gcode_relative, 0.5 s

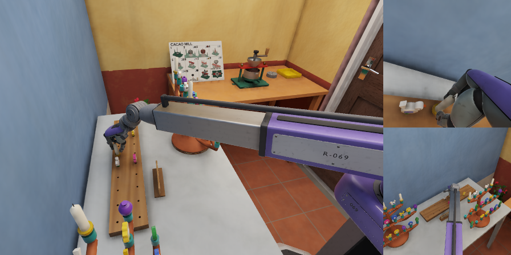R 775 -524 872, 3 -2 -100, 90 -42 3, 8, tips 15 28 122, 15 66 123, 6 36 87, -8 32 78, -18 33 71. Base. Camera 606 158 1468, -17 -78 -60, -98 19 4

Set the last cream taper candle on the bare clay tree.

G91 G1 X-1.3 Y0.0 Z-5.9 A0.0 B0.0 C0.0 S1.1
M100 (thumb) 0.1 5.7 -0.2
M100 (index) -0.3 5.1 -0.7
